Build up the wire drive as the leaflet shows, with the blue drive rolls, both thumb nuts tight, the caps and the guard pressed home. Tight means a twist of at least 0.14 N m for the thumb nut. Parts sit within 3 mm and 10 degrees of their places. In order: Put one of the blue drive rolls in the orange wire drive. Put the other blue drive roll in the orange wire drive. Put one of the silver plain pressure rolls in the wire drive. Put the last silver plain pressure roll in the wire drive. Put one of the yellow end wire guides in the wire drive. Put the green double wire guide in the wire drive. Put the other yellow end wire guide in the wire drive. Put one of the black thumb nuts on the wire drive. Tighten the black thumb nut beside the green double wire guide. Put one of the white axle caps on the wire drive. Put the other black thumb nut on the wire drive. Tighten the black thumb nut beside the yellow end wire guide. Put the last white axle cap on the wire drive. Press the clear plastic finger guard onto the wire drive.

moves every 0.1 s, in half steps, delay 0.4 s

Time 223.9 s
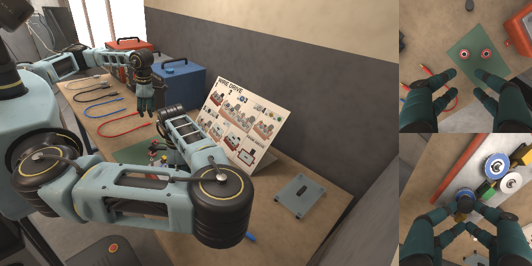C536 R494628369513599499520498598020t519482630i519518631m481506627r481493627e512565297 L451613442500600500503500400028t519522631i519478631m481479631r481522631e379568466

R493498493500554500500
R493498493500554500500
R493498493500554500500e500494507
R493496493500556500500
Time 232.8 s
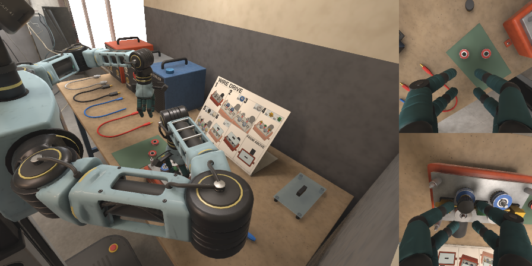C536 R492628373506599511426497567035t519475631i519526631m481521630r481479630e511565293 L451613442500600500503500400028t519522631i519478631m481479631r481522631e379569466

R493496500500480500500
R493496500500468500500
R494498502500460500500
R494498502500456500500
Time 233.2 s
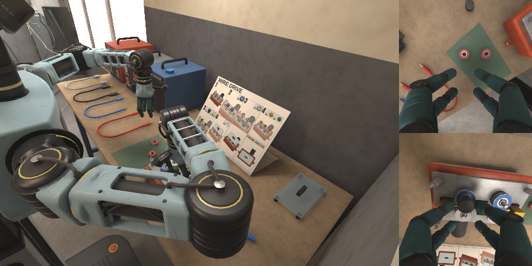C536 R492628373507599511425498566035t519475631i519526631m481525631r481475631e511565294 L451613442500600500503500400028t519522631i519478631m481479631r481522631e379569466

R492500503500454500500
R491500501500454500500
R491500501500452500500
R492500499500454500500
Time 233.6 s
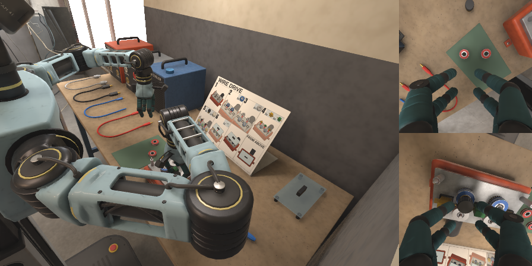C536 R491627373504599512413498550035t519475631i519526631m481525631r481475631e511565293 L451613442500600500503500400028t519522631i519478631m481479631r481522631e379569466

R492500499500454500500e500496500
R492500499500454500500
R492498499500454500500
R492500499500454500500
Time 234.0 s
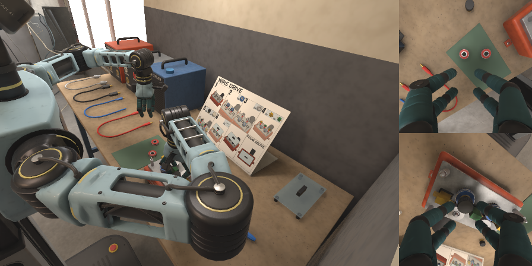C536 R490627374501599512403498525035t519475631i519526631m481525631r481475631e511566293 L451613442500600500503500400028t519522631i519478631m481479631r481522631e379569466

R494500499500454500500
R492502499500454500500
R492502499500458500500
R493504500500464500500
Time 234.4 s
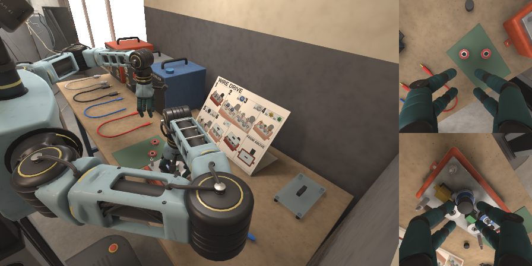C536 R489627373498599512400498499035t519475631i519526631m481525631r481475631e511565293 L451613442500600500503500400028t519522631i519478631m481479631r481522631e379568466

R494502499502474499500
R497502500
hold
R499500498500498500500
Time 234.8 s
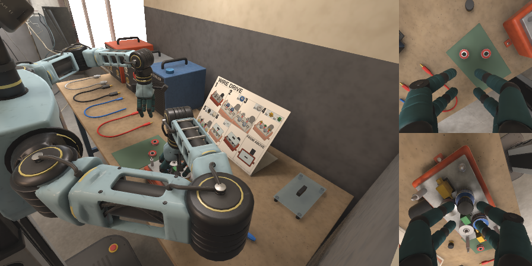C536 R488628373495599511403498476035t519475631i519526631m481525631r481475631e511566293 L451613442500600500503500400028t519522631i519478631m481479631r481522631e379568466

hold
hold
R497498500
hold
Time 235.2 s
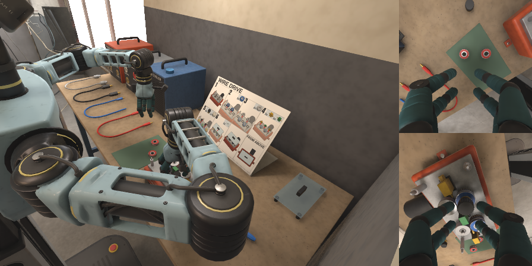C536 R488628373494599511405498469035t519475631i519526631m481525631r481475631e511566293 L451613442500600500503500400028t519522631i519478631m481479631r481522631e379568466

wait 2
Rt500507500i500493500m500494500r500506500
Rt500513500i500487500m500488500r500512500
Rm500488500r500512500
Rt500506498i500490497m500490497r500509497
R497500500t500515492i500476488m500480489r500520490
Rt500523487i500465479m500471481r500528482
Rm500476485r500524485
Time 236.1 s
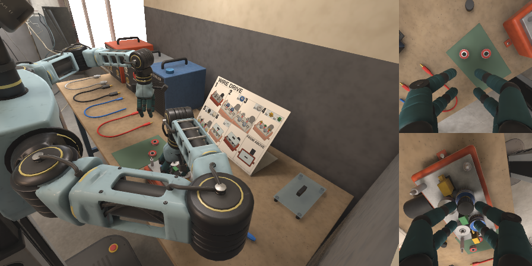C536 R488628373494599511405498469024t519481632i519521631m481520631r481480631e511566293 L451613442500600500503500400028t519522631i519478631m481479631r481522631e379568466

Rt500524488i500464478m500479486r500521486
Rt500524487i500463477m500478485r500522485
hold
hold
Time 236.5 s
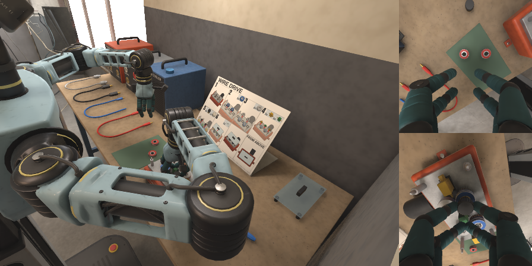C536 R488628373494599511405498469019t519483631i519518631m481505626r481494626e511566293 L451613442500600500503500400028t519522631i519478631m481479631r481522631e379569466

R497498500500504500500
R499498498500508500500
R500498500500514500500
R500498500500520500500
R500498500500522500500
R500498500500524500500
R500498500500522500500
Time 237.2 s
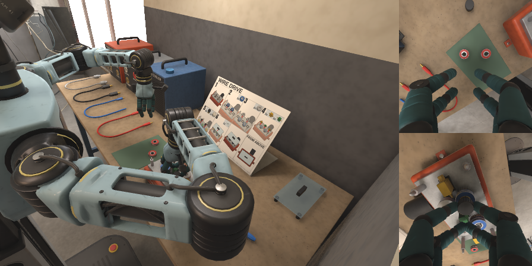C536 R488628374494599511404497473018t519483630i519518631m481505626r481495626e511566293 L451613442500600500503500400028t519522631i519478631m481479631r481522631e379568466

R500498500500518500500
hold
hold
hold
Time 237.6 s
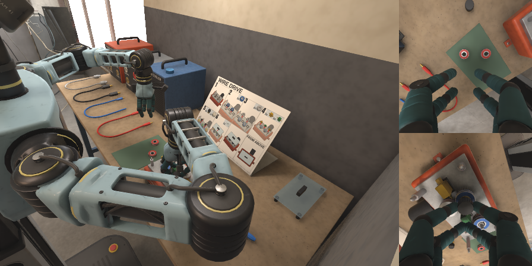C536 R488628374495599512401497485018t518483630i519517631m481505626r481495626e511566293 L451613442500600500503500400028t519522631i519478631m481479631r481522631e379568466

hold
R498500501500506497500
R500500500500510497500
R500500500500514500500
R500498500500516500500e500492503
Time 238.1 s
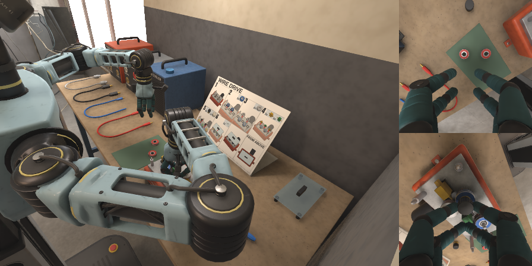C536 R489628374496599512401497489018t518483630i519517631m481505626r481495626e511567293 L451613442500600500503500400028t519522631i519478631m481479631r481522631e379568466

R500500500500518500500
R500500500500520500500
R501498502500518500500
R500498500500516500500
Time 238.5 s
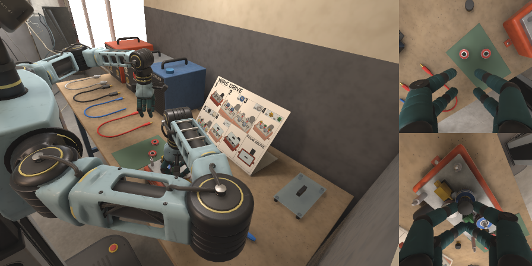C536 R489628374497599512400497494018t518483630i519517631m481505626r481495626e511566293 L451613442500600500503500400028t519522631i519478631m481479631r481522631e379569466

hold
hold
hold
R499498498t502524488i499463476
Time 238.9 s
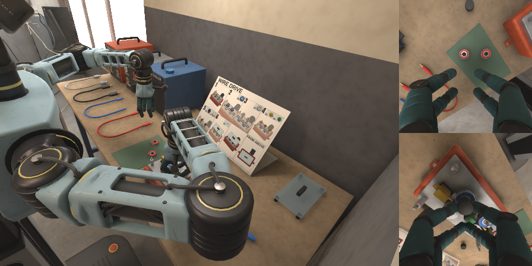C536 R489628374498599512400497503018t517483630i519517631m481505626r481495626e511566293 L451613442500600500503500400028t519522631i519478631m481479631r481522631e379569466

R499498498
Ri499463476
Rt500512496i499480491m500488494r500512494
Rt499500500i500501500m500501500r500501500
Rt499498500i500502500m500502500r500498500
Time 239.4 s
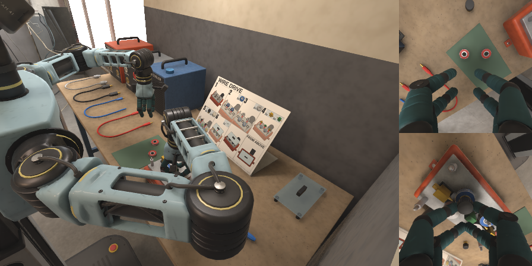C536 R489628374498599512400497505018t518483630i519517631m481505626r481495626e511566293 L451613442500600500503500400028t519522631i519478631m481479631r481522631e379569466

Rt500496500i500504500m500504500r500496500
Rt501493500i500506500m500511502r500489502
Rt501491500i500507500m500514503r500486503
Rt501496501i500504500m500514504r500486504
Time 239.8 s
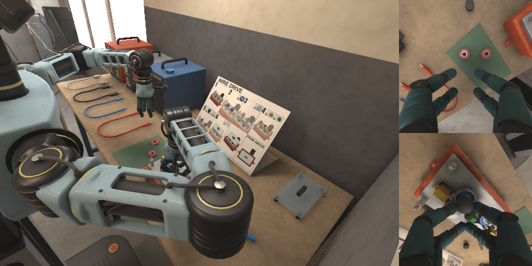C536 R489628374498599512400498505021t517482630i519519631m481506627r481494627e511566293 L451613442500600500503500400028t519522631i519478631m481479631r481522631e379569466

Rm500510503r500490503
Rm500506502r500494502
Rm500504501r500496501
hold
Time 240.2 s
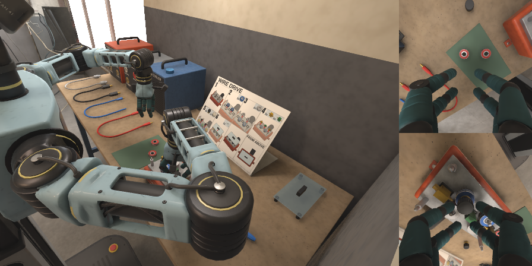C536 R489628374498599512400497506035t518474630i519525631m481517629r481483629e511566293 L451613442500600500502500400028t519522631i519478631m481479631r481522631e379569466

hold
R497488500t500501500i500499500m500500501r500500499
R500474500m500499500r500501500
R514456499500504500500m500499500
R532446499499508498500
R556454499499514498500
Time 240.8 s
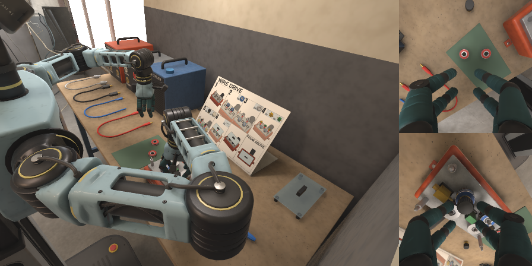C536 R489628374498599512400497506036t519474631i519526631m481525631r481475631e511565293 L451613442500600500503500400028t519522631i519478631m481479631r481522631e379569466

R576468502499516498500
R587480504497520500500r500499500
R591488506496520498500
R590490504496520498500
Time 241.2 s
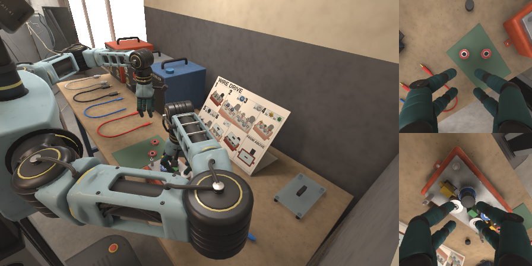C536 R492622374499599512400498508034t519475631i519525631m481525631r481475631e510563292 L451613442500600500503500400028t519522631i519478631m481479631r481522631e379569466

R590492502498520497500
R593494499498522497500
R595498498498522497500e503494515
R593510499498522497500
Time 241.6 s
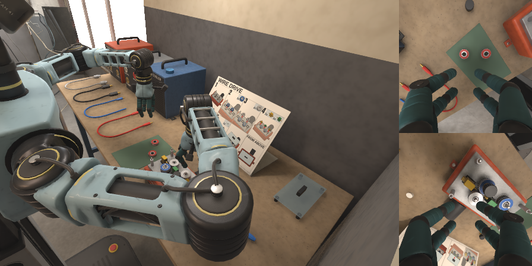C536 R505618375500599511402498517034t519475631i519525631m481525631r481475631e510563292 L451613442500600500503500400028t519522631i519478631m481479631r481522631e379569466

R590524499498520497500
R583542499499520498500
R578554498499518498500
R572562497499518498500
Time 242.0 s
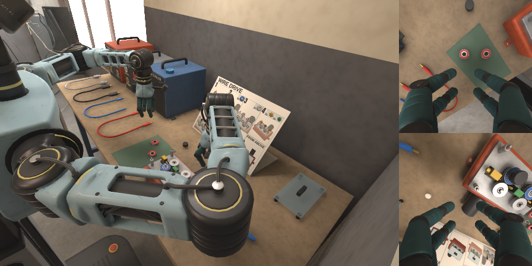C536 R522618375502600509405499530034t519475631i519525631m481525631r481475631e511563294 L451613442500600500503500400028t519522631i519478631m481479631r481522631e379568466

R569566497500516497500
R568566498500516497500
R566566499499516498500
R558560502499516498500
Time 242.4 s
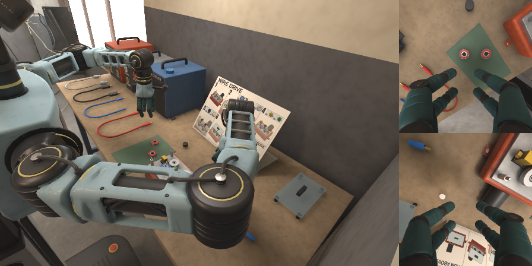C536 R536624375502600508408499540034t519475631i519525631m481525631r481475631e512565297 L451613442500600500503500400028t519522631i519478631m481479631r481522631e379568466

R548552502499514498500
R536540501
R524528500500506497500
R513516501
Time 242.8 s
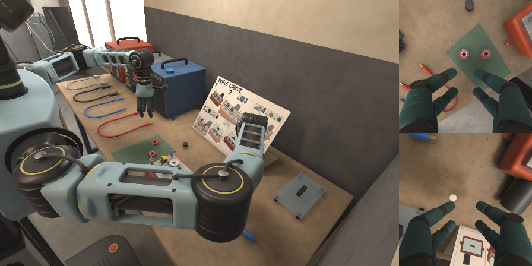C536 R547635375503600507412499548034t519475631i519525631m481525631r481475631e513569303 L451613442500600500503500400028t519522631i519478631m481479631r481522631e379568466

hold
hold
hold
hold
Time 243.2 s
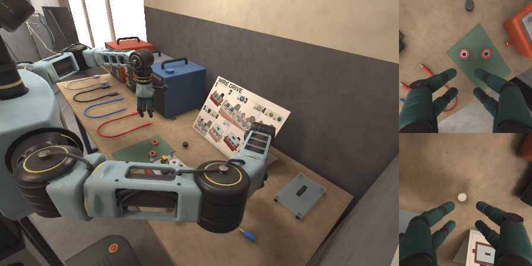C536 R553641375503600506415499553034t519475631i519525631m481525631r481475631e513572306 L451613442500600500503500400028t519522631i519478631m481479631r481522631e379568466

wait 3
R497498500
hold
hold
R497502500t500503499i500496499m500496499r500504499
